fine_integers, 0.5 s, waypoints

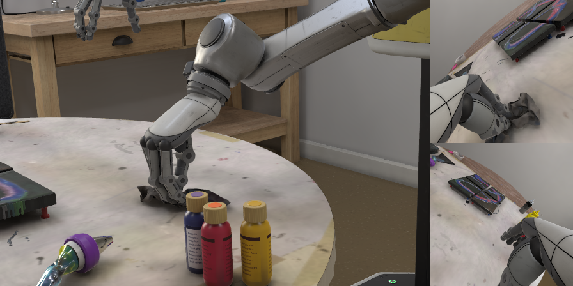R 548 -439 213, 0 0 -100, 100 0 0, 104, tips 9 -10 133, 25 112 135, 7 113 135, -11 113 131. L 744 33 22, 0 0 -100, -100 -4 0, 0, tips 17 -43 134, 26 -56 136, 5 -53 136, -11 -52 131. Camera 1280 832 357, -59 -76 -26, -78 62 -5
54796,-43896,21282,-22187,-22205,13,10370,876,-994,13308,2491,11222,13493,654,11267,13535,-1140,11306,13135,74428,3298,2150,-22632,21761,1,0,1727,-4291,13430,2626,-5551,13617,520,-5298,13579,-1093,-5179,13142

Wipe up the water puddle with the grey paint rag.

54740,-43905,21269,-22192,-22215,17,10370,877,-993,13309,2491,11222,13493,654,11266,13535,-1140,11305,13136,74524,3373,2062,-22542,21854,-18,21,2012,-6918,12262,2138,-3837,12881,539,-4364,13075,-1094,-5173,13142
